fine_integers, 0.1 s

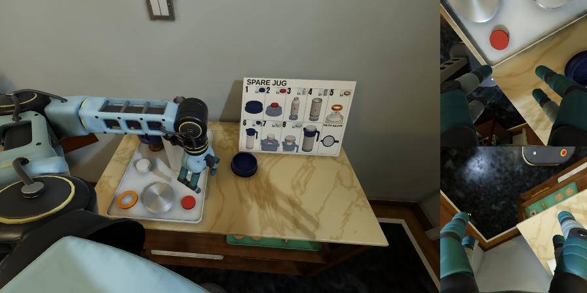R 365 -303 319, 0 0 -100, 0 100 0, 112, tips 19 -66 131, 19 66 131, -19 66 131, -19 -66 131. L 341 265 157, 1 0 -100, 100 -1 1, 55, tips 19 36 131, 19 -36 131, -19 -36 131, -19 36 131. Base. Head 34 48. Camera 118 44 636, 55 38 -74, 56 -83 0
36476,-30294,31871,-7,-31394,-32,11170,1856,-6584,13116,1857,6569,13122,-1857,6569,13122,-1857,-6569,13122,34133,26500,15745,22247,22119,54,5520,1858,3581,13099,1857,-3559,13122,-1857,-3560,13122,-1857,3563,13120,0,0,0,5944,8367

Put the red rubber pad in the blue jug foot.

36479,-30294,31875,-7,-31409,-15,11170,1856,-6583,13117,1857,6567,13123,-1857,6567,13123,-1857,-6567,13123,31695,29150,13478,19871,24308,-24,5521,1858,3602,13100,1857,-3595,13124,-1857,-3594,13125,-1857,3599,13123,2,1,-1,5941,8367
